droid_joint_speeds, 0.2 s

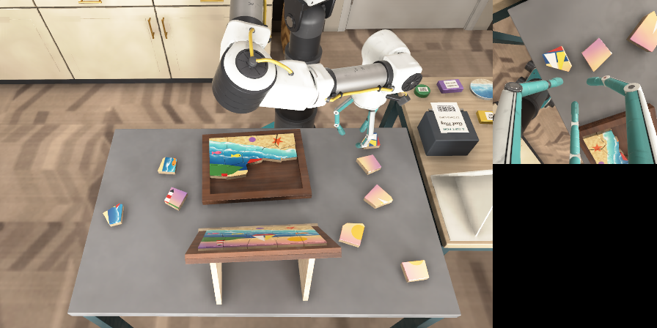R joints 76 40 -100 117 -109 78 -18, 351 -83 882, 0 0 -100, 14 -99 0, 52, tips 0 -32 200, 27 16 199, -28 16 200. Torso joints 450. Base. Camera 767 -687 1734, -48 29 -83, 53 85 -2

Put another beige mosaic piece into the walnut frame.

[-0.12, -0.37, 0.12, -0.29, -0.04, 0.08, 0.71, 0.70, 0.000, 0.000, 0.000, 0.000, 0.000, 0.000, 0.000, 0.000, 0.000, 0.000, 0.000, 0.000, 0.00]
